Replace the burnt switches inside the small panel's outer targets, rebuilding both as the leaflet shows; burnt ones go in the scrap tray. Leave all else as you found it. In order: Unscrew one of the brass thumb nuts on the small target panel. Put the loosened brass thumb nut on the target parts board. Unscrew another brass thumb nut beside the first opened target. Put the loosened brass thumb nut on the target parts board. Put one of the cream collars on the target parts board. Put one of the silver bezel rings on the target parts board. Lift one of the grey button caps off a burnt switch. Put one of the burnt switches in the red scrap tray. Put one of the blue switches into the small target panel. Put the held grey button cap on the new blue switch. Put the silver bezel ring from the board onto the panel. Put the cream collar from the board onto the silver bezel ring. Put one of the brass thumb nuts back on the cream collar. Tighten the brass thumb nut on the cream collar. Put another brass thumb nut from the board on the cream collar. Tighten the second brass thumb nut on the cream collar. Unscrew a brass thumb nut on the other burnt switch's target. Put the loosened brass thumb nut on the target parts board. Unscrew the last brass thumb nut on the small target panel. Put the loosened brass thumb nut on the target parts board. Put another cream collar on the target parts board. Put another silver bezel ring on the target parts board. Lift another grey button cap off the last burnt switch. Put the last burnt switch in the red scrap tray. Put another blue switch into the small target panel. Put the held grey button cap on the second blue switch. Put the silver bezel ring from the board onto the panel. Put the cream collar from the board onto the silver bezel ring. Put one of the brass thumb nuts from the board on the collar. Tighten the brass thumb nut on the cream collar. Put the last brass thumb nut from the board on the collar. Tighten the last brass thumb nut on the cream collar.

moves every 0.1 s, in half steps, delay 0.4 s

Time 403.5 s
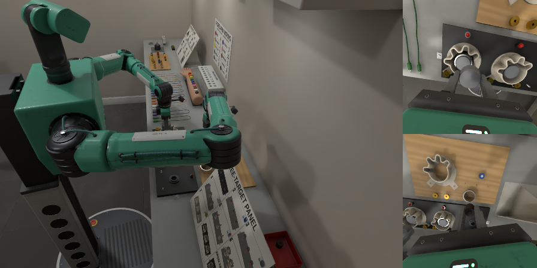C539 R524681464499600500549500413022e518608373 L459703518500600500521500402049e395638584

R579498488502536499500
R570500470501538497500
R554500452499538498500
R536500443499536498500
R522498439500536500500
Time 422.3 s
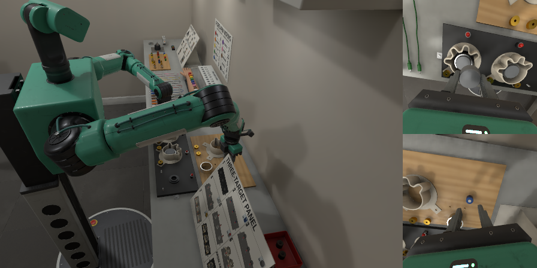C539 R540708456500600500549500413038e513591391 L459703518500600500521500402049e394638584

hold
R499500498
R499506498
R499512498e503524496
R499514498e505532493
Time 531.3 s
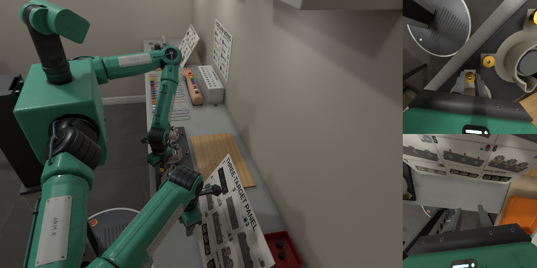C539 R496679354500600500549500413038e446624276 L460723454500600500576500565022e467610526

L496498502500500500514
L496498502500500500510
L498496501500498500500
hold
hold
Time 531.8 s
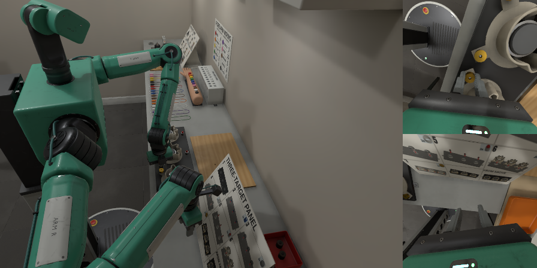C539 R496679354500600500549500413038e446624276 L460723454500600500591500541022e467607523

L498500501
hold
hold
hold
L497498499500456500500
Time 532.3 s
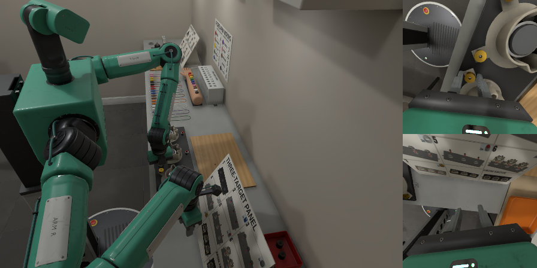C539 R496679354500600500549500413038e447624276 L460723454500600500591500542032e467607523

L497500499500414500500
L498500501500396500500
L496500502500396500500
L496498502500394500500e491536525
L497498499501394497500
L498498501502394499500
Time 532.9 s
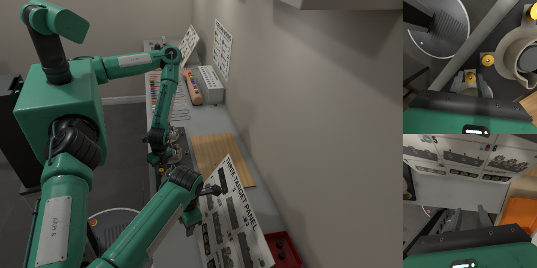C539 R496679354500600500549500413038e447624276 L460723453500600500567500574032e466611526

L498498501500394500500
L499500503500396500500
L498500501500394500500
L498500501500394500500
L496500502500394500500e483538515
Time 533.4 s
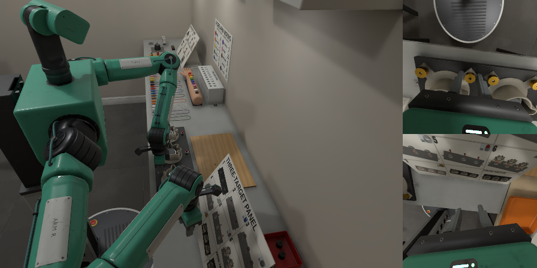C539 R496679354500600500549500413038e446624276 L460723453500600500466500594032e462623535

L498500501502394499500
L498498501501396497500
L497500499500394500500
L497498499500394500500
L497498499500394500500e480542510
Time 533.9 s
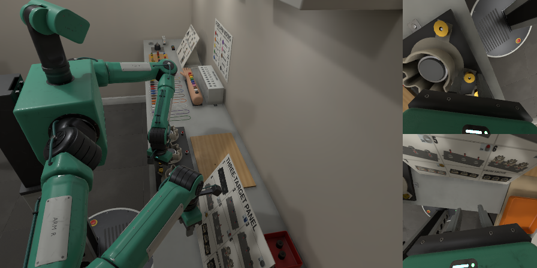C539 R496679354500600500549500413038e446624276 L460723454499600500406499533032e458632540

L498498501499394498500e480540508
L498500501500396500500e477542508
L496500502500396500500e476546506
L498498501500394500500e474546507
L496498502500394500500e473548505
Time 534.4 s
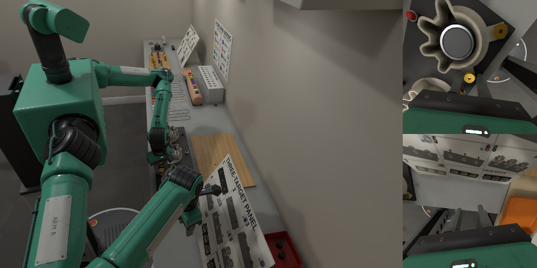C539 R496679354500600500549500413038e446623276 L460723453500600500420500440032e453645543

L498500501500396500500e471546501
L498500501502396499500e472548499
L499500503502394499500e471546497
L496500502499394498500e470548498
L496500502499394498500e469548496
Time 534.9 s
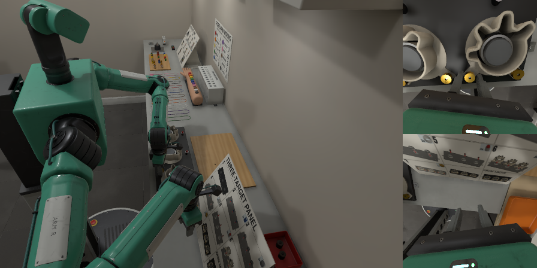C539 R496679354500600500549500413038e446623276 L460723454499600500505500400032e446656545

L498500501500402500500e470546491
L498498501500438500500e482528491
L497498499500476500500
hold
hold
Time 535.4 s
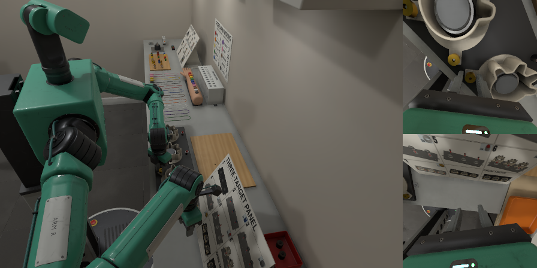C539 R496679354500600500549500413038e446624276 L460723454499600500590500455032e437672544

L498498501501502497468
hold
L498500501500500500500
hold
hold
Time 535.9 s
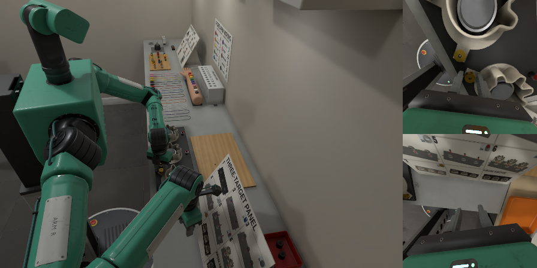C539 R496679354500600500549500413038e447624276 L460723454499600500594500465032e436673543

hold
L498500501500544500500
L498500501500588500500e529458508
L498500501500608500500e535448507
L498500501500610500500e534448505
L496500502500608500500e530450502
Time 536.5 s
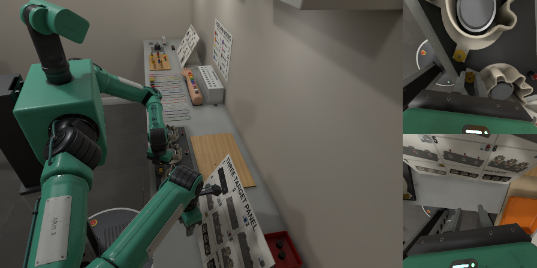C539 R496679354500600500549500413038e447624276 L460723454500600500593500462022e436673543

L496500502500608500500e530452500
L496500502500608500500e529452499
L496500502500606500500e528454497
L496500502500608500500e526452493
L496500500500608500500e527454491
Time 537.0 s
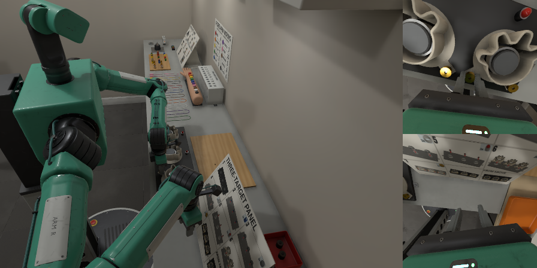C539 R496679354500600500549500413038e447623276 L460723454500600500509500400022e445658545

L496500500500606500500e526454489
L496500500500608500500e526454489
L497500499500608500500e525454487
L498500501500602500500
L498500501500564500500
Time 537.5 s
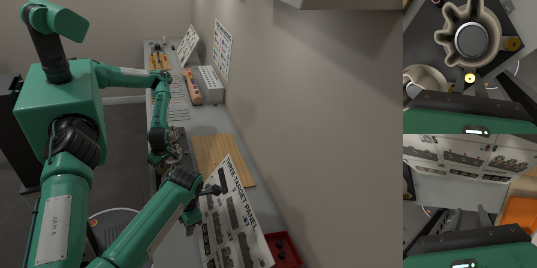C539 R496679354500600500549500413038e447623276 L460723454500600500422500438022e452645543

L498500501500524500500
hold
hold
L498500501500522500500
L498500501500538500500
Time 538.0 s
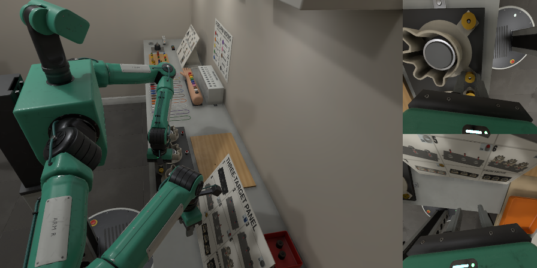C539 R496679354500600500549500413038e446624276 L460723454500600500400500500022e456637541

L498500501500530500500
hold
hold
L498500501499512498500
L498500501499520498500
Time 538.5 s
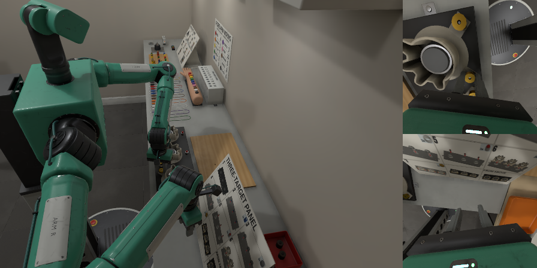C539 R496679354500600500549500413038e446624276 L460723454499600500401499516022e457636541

L498500501500516500500
hold
hold
L498500501500504500514
L498500501500504500511
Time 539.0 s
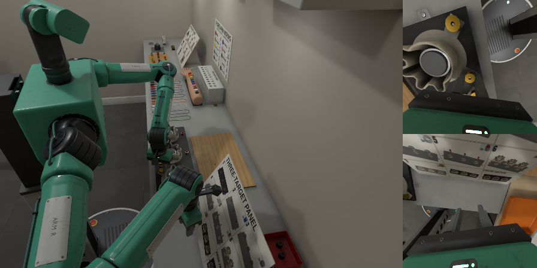C539 R496679354500600500549500413038e447624276 L460723454500600500403500525022e458635540

hold
hold
hold
hold
L498484501
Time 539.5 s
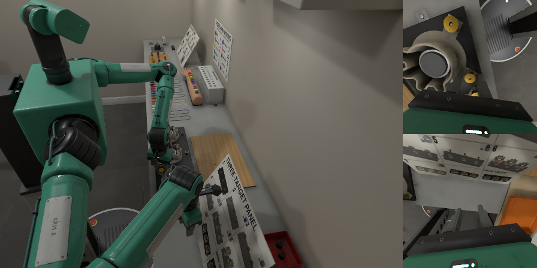C539 R496679354500600500549500413038e447624276 L460724454500600500404500527033e458635540

L498468501
L496452502
L494442505e500458509
L491438523500498500500
L488440542500496500500
L487464566500494500500
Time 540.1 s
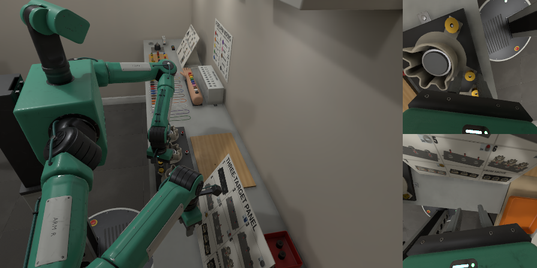C539 R496679354500600500549500413038e446624276 L460719454500600500404500527033e458631541

L485488584500492500500
L483498592500490500500
L477498591500490500500
L478500588500490500500e423482569
L480502587502490499500
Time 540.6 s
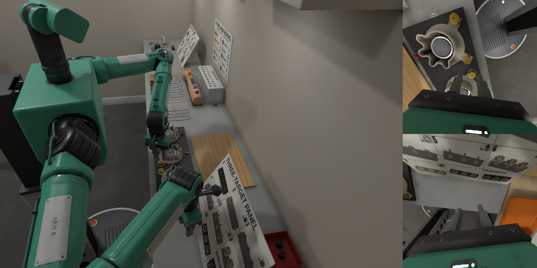C539 R496679354500600500549500413038e447623276 L458706462500600500403500525033e453622550

L480500587502490499500
L479498590500490500500
L480500587500490500500
L481502584501490502500e411488542
L480502587501490502500e407484537
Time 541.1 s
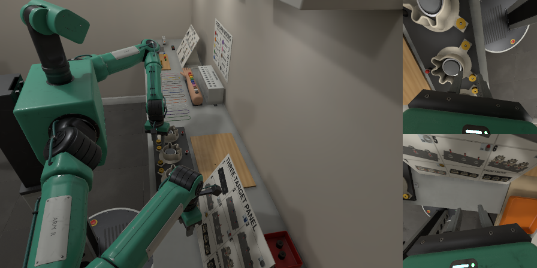C539 R496679354500600500549500413038e446624276 L453707486500600500401500516033e432618570

L480500592500490500500
L478500592502490499500
L475500587502492499500
L476510580500492500500e406514515
L481522571500494500500e423522508
